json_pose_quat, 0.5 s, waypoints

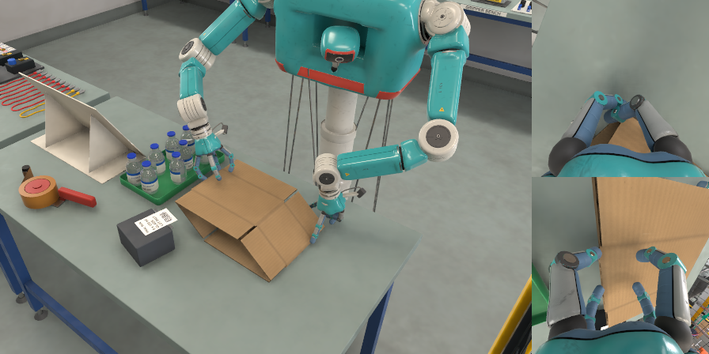R 432 -195 109, 2 41 -91, 75 60 29, 64, tips 0 -42 123, 37 0 123, 0 36 123, -45 0 123. L 338 161 14, -17 12 -98, 18 98 9, 65, tips 0 -19 97, -10 0 106, 0 -97 107, -101 0 104. Base. Camera 1311 533 969, -67 -42 -61, -54 84 1
{"right": {"position": [0.432, -0.195, 0.109], "rotation": [0.076, -0.403, -0.891, -0.195], "gripper": 0.064, "thumb": [0.000, -0.042, 0.123], "index": [0.037, 0.000, 0.123], "middle": [0.000, 0.036, 0.123], "ring": [-0.045, 0.000, 0.123]}, "left": {"position": [0.338, 0.161, 0.014], "rotation": [0.091, -0.084, -0.991, -0.054], "gripper": 0.065, "thumb": [0.000, -0.019, 0.097], "index": [-0.010, 0.000, 0.106], "middle": [0.000, -0.097, 0.107], "ring": [-0.101, 0.000, 0.104]}, "base": [0.000, 0.000, 0.000]}

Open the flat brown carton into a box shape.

{"right": {"position": [0.432, -0.193, 0.123], "rotation": [0.078, -0.401, -0.891, -0.199], "gripper": 0.061, "thumb": [0.000, -0.039, 0.123], "middle": [0.000, 0.035, 0.123], "ring": [-0.039, 0.000, 0.123]}, "left": {"position": [0.340, 0.160, 0.014], "rotation": [0.095, -0.169, -0.980, -0.048], "gripper": 0.066, "thumb": [0.000, -0.019, 0.098], "index": [-0.011, 0.000, 0.104], "middle": [0.000, -0.099, 0.105], "ring": [-0.100, 0.000, 0.105]}}
